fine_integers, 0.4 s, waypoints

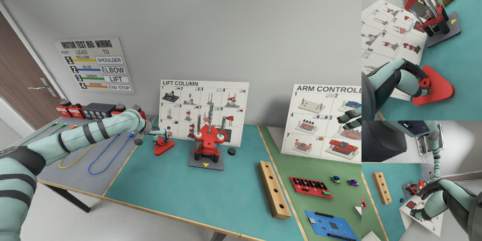R 469 -297 292, 41 12 -91, -28 96 0, 36, tips 13 15 104, 20 63 105, 5 63 105. L 561 218 27, 2 -2 -100, -68 74 -3, 21, tips 13 -21 105, 20 -53 106, 5 -55 106. Base. Camera 190 20 465, 77 20 -60, 22 -97 -5
46888,-29722,29184,-3778,26808,822,3580,1270,1487,10432,1974,6326,10484,505,6328,10524,56105,21804,2735,-11344,29151,-476,2110,1263,-2067,10489,2019,-5337,10569,550,-5537,10574,0,0,0

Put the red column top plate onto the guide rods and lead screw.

46861,-29701,29214,-3806,26769,816,3578,1239,1438,10433,1972,6335,10482,503,6334,10521,56108,21805,3736,-11345,29147,-495,421,1361,-3443,10138,1912,-4828,10427,559,-4877,10312,49,17,5
